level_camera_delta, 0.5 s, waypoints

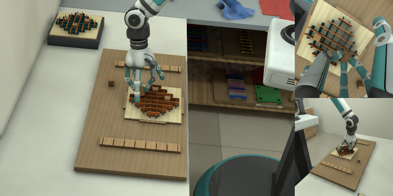R 56 979 1275, 14 97 -22, -88 22 43, 16, tips 0 -14 147, 96 -31 142, 11 15 147, -9 13 146, -96 -31 142. Camera 1068, 5 63 78, 100 -7 0

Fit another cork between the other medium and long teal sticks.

R501509502496500501486t500505497i500500500m495493496r503499499l500500500
